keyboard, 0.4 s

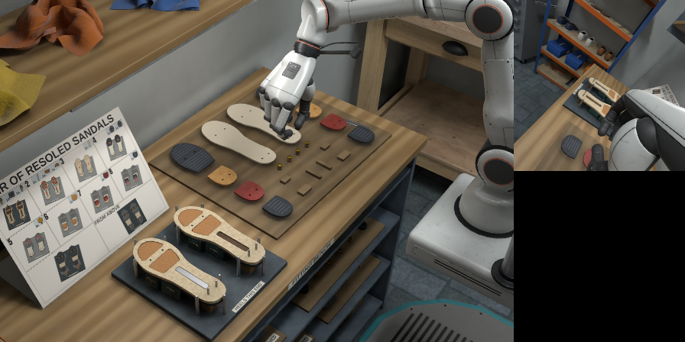R 106 1077 1387, 2 100 -2, -61 0 -79, 6, tips 24 47 155, 25 87 157, 9 62 105, -14 58 94, -30 56 84. Base. Camera 2130, 1 66 76, 100 -2 0

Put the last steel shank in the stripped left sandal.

> d46 f42 w73 j1
